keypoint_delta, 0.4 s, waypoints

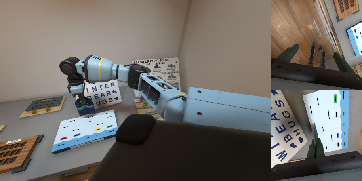R -294 379 449, -1 100 -1, 31 0 -95, 2. L -426 205 -15, 0 100 0, 45 0 89, 110. Base. Head -63 34. Camera 536, 0 56 83, 100 0 0

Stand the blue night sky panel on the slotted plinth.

R499504500502501495500501504 L500500500 B500500500
